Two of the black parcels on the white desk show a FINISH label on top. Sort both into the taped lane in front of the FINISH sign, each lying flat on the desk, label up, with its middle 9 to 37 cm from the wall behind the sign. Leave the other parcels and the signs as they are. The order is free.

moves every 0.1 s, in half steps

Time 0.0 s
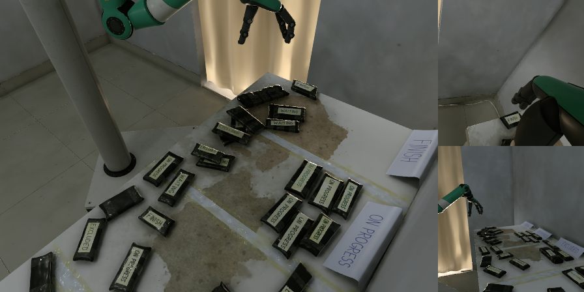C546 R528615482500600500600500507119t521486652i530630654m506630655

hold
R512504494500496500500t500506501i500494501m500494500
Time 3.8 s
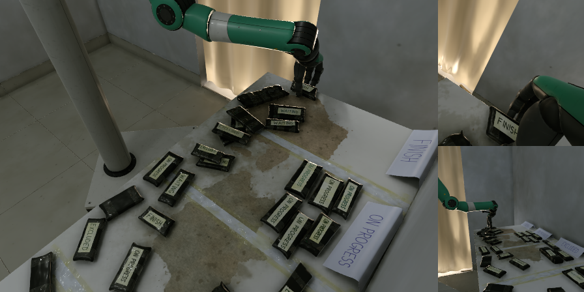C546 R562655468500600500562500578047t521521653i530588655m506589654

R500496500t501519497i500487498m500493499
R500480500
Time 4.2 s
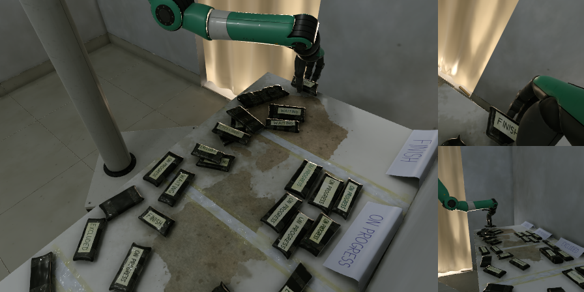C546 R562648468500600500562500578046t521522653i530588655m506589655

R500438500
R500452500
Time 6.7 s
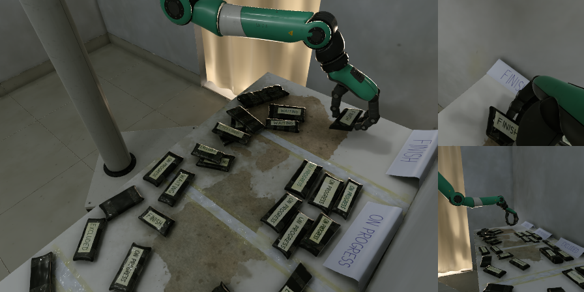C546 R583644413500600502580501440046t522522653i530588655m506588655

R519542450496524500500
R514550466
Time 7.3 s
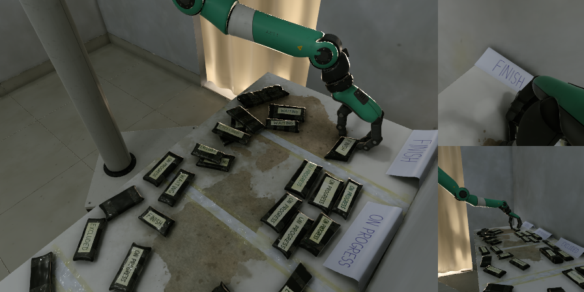C546 R586655407500600500575500434028t523533652i530579654m506584654

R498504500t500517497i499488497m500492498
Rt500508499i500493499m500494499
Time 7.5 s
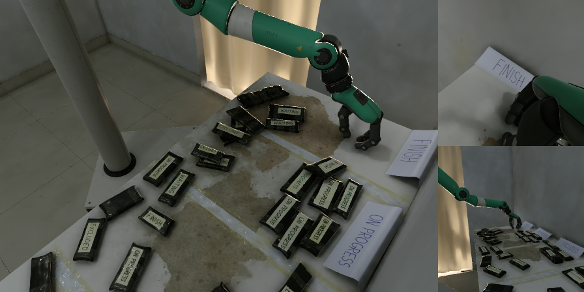C546 R586655407500600500575500434016t523541650i530574652m506581653

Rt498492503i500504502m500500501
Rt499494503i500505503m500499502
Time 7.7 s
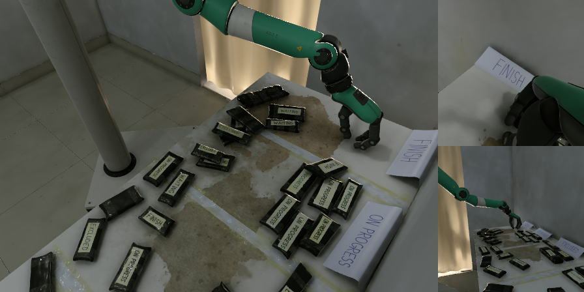C546 R586655406500600500575500434014t523542651i530573653m506579653

Rt499493502i500505502m500502501
R498498500t500501500i500499500
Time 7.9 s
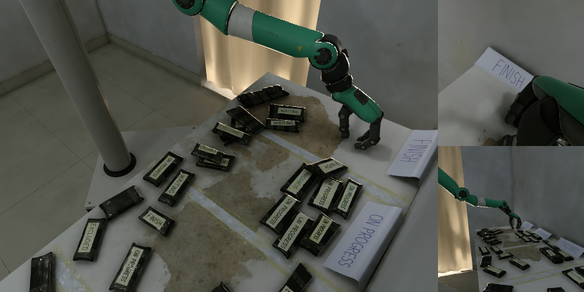C546 R586655406500600500575500434023t522536653i530577655m506580654

R494482496t500496500i500505500m500505500
R490460488500500502500t500487501i500516501m500514501
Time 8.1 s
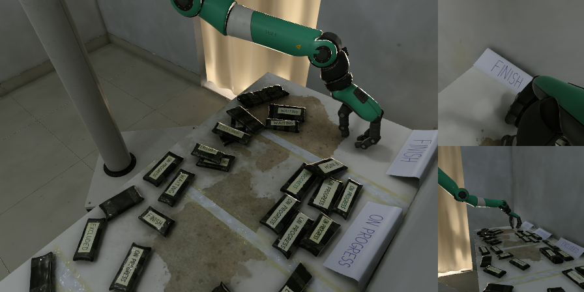C546 R585652406500600500575500434026t522535653i530579654m506583654

R480440476498504508500t500479501i500522501m500516501
R470430462496510512500i500519500m500516500
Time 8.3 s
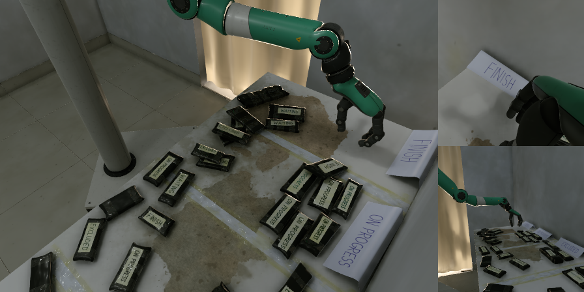C546 R582645403497600499574501432053t522521654i530594655m506594655

R455444445494512518500
R441468429494514522500
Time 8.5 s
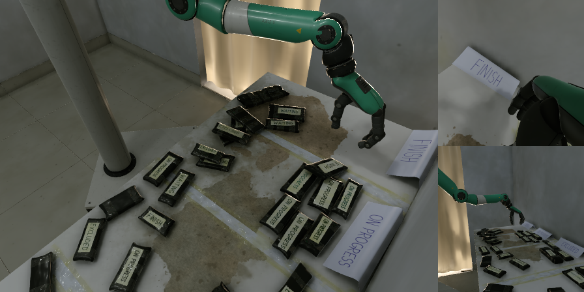C546 R578640398492600497571504430063t522516654i530600655m506600655

R437486425494514524500
R441496429494514522500
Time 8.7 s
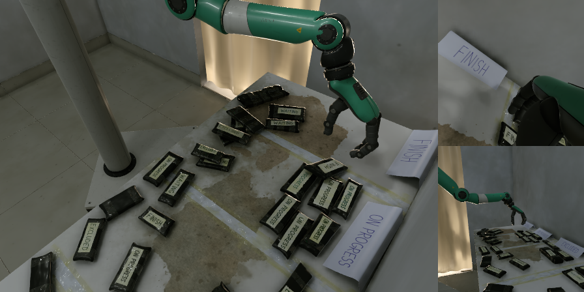C546 R569638388482598496565509425066t522515654i530601655m506601655

R453500443496510516500
R466502460498504510500
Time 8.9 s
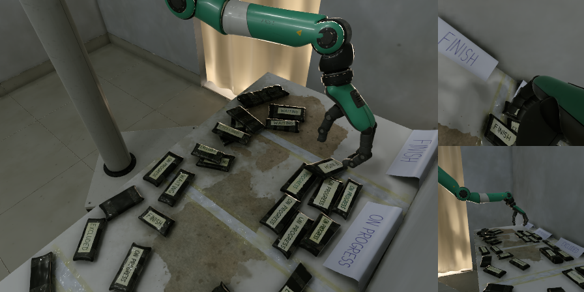C546 R564639382477597496562512423066t522515654i530601655m506601655

R484500480
R496500494
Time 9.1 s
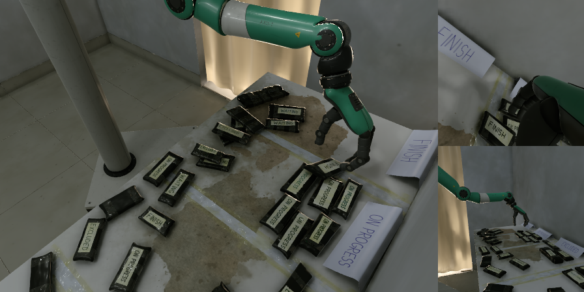C546 R563639380476597496562512423066t522515654i530601655m506601655

hold
hold
R512518506498502500500
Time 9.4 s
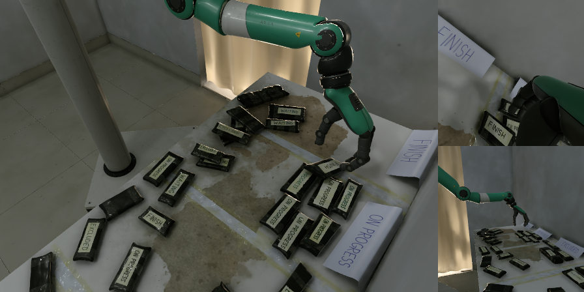C546 R563639380476597495562512423066t522515654i530601655m506601655

R522538510494502498500
R518552510492502496500
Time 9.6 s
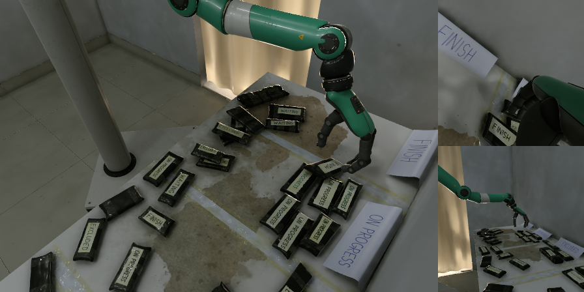C546 R565643381476597494562510422066t522515654i530601655m506601655

R510556506494502496500
R502548502
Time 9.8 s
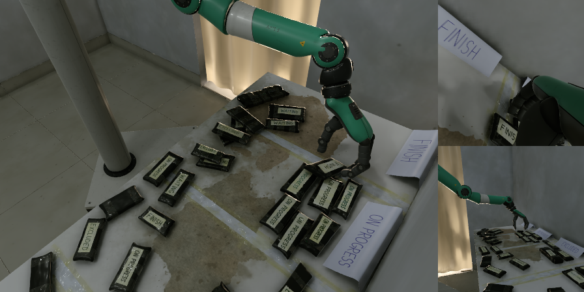C546 R566649382477597492561508421066t522515654i530601655m506601655

R496534500498500498500
R496516500
